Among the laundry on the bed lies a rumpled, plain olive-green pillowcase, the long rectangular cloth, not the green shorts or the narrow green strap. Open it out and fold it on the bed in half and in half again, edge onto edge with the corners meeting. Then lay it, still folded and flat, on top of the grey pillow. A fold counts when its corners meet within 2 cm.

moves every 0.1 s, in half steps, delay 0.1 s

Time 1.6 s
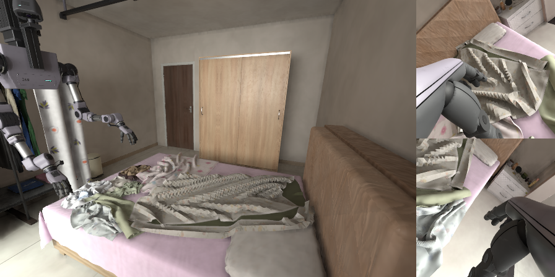C514 R274650497500600500592500461096t515488623i526605624m505606625r484606622l460602603e199542512 L336598593500600500408500539096t515512623i526395624m505394625r484394622l460398603e235544621

hold
R501498498
R505494496497500498500
R509488489493500496500
R515478481488502492500
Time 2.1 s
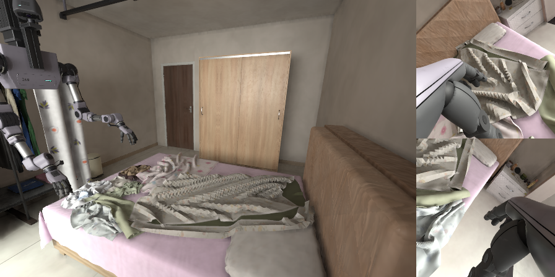C514 R275649496501600498592498461096t515488623i526605624m505606625r484606622l460602603e198542512 L336598593500600500408500539096t515512623i526395624m505394625r484394622l460398603e235544621

R519468472484502492500
R520460466479504491500
R518452459475506491500
R512442450471508493500
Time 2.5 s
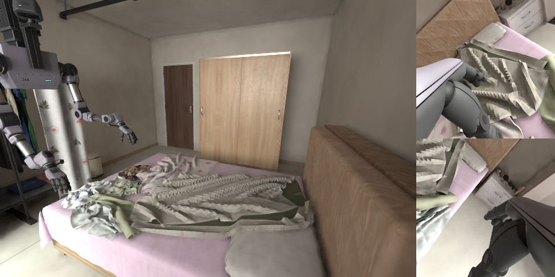C514 R279642489507599486591488460096t515488623i526605624m505606625r484606622l460602603e196543514 L336598593500600500408500539096t515512623i526395624m505394625r484394622l460398603e235544621

R500436445469512496500
R488434442469516499500
R473436443472518506500
R456438447475520512500
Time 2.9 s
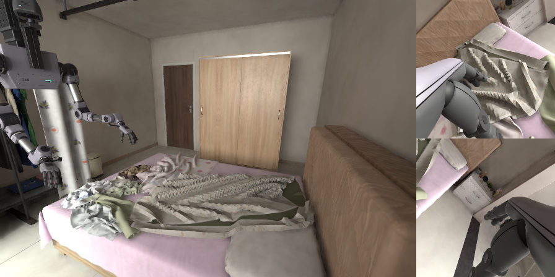C514 R278628476507593465587477456096t515488623i526605624m505606625r484606622l460602603e190544520 L336598593500600500408500539096t515512623i526395624m505394625r484394622l460398603e235544621

R444440451482522517500
R440446453492522516500
R447452457504520512500
R454458467513518506500
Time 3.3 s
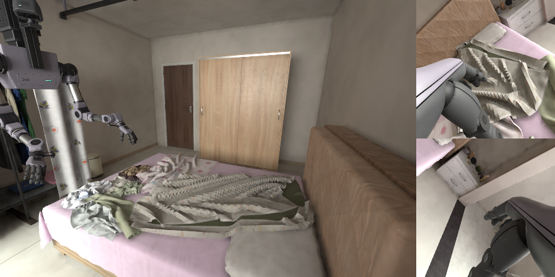C514 R266616465491590457581481445096t515488623i526605624m505606625r484606622l460602603e183544526 L336598593500600500408500539096t515512623i526395624m505394625r484394622l460398603e235544621

R463464483519512503500
R469468496523506501500
R478472507526500500500
R486474517524494499500
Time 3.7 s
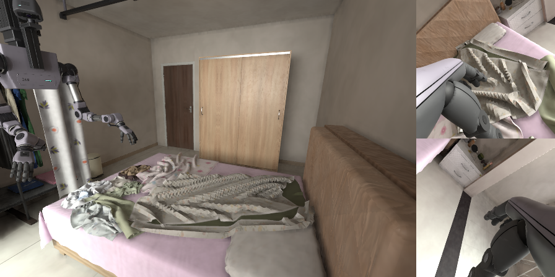C514 R258609463487595472577492437096t515488623i526605624m505606625r484606622l460602603e177544528 L336598593500600500408500539096t515512623i526395624m505394625r484394622l460398603e235544621

R493474524524488497500
R499474531523486494500
R503474531522484493500
R506474530517482492500
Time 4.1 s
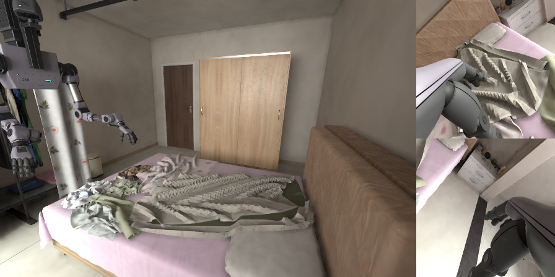C514 R257603469492599488583500444096t515488623i526605624m505606625r484606622l460602603e173544530 L336598593500600500408500539096t515512623i526395624m505394625r484394622l460398603e235544621

R506476530514484493500
R507480526512486493500
R506482521511488495500
R504488512508492496500
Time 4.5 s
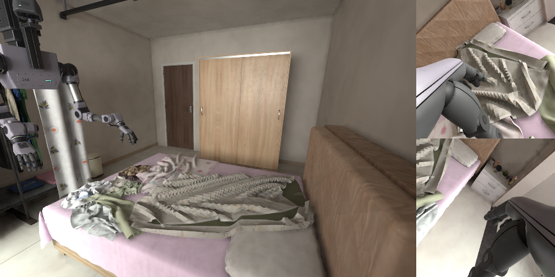C514 R259599476499600498589500454096t515488623i526605624m505606625r484606622l460602603e171543531 L336598593500600500408500539096t515512623i526395624m505394625r484394622l460398603e235544621

R503494507
hold
R500500500
hold
hold
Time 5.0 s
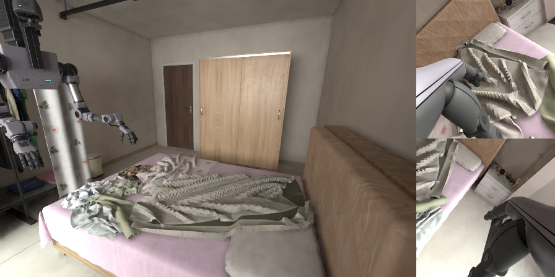C514 R259597477500600500590500456096t515488623i526605624m505606625r484606622l460602603e170543531 L336598593500600500408500539096t515512623i526395624m505394625r484394622l460398603e235544621

B500499501
B501495506
B503488514
B505481522
B507474530
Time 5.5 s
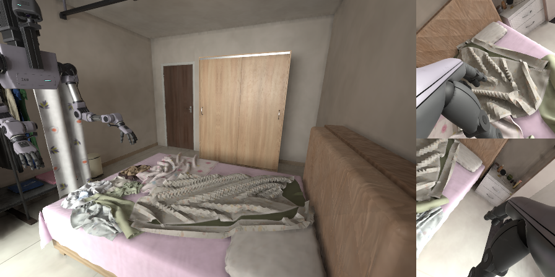C514 R261598476500600500591500458096t515488623i526605624m505606625r484606622l460602603e170543528 L335598594500600500407500537096t515512623i526395624m505394625r484394622l460398603e234544620

B509468537
B511462544
B513457551
B514453556
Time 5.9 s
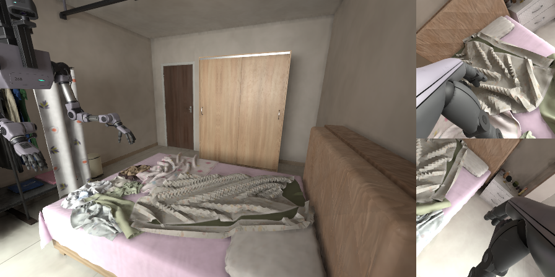C514 R269598471500600500595500468096t515488623i526605624m505606625r484606622l460602603e174543512 L330598595500600500404500527096t515512623i526395624m505394625r484394622l460398603e227544611

B515448561
B517443567
B519439572
B520436575
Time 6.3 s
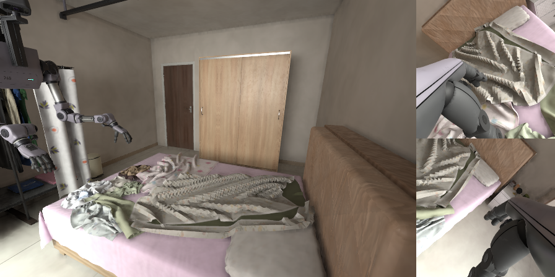C514 R284598464500600500599500486096t515488623i526605624m505606625r484606622l460602603e183543487 L322598597500600500400500509096t515512623i526395624m505394625r484394622l460398603e218544594

B521434579
B522431582
B522432581
B523431582
